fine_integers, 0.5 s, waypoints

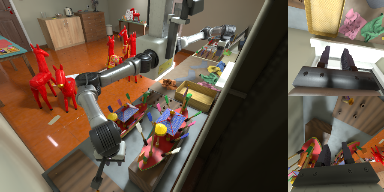R 284 -740 1038, -4 11 -99, -82 -57 -4, 34. L 380 331 1170, 0 0 -100, 0 100 0, 34. Base. Camera 509 -897 1552, -44 65 -62, 81 59 4
28416,-74047,103783,-27044,14173,1300,3363,38010,33061,116998,55,-31388,-66,3428,0,0,0

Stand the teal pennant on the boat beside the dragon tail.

28106,-76732,103361,-28377,12225,1128,2863,37992,33067,116991,55,-31387,-66,3428,-14,0,0
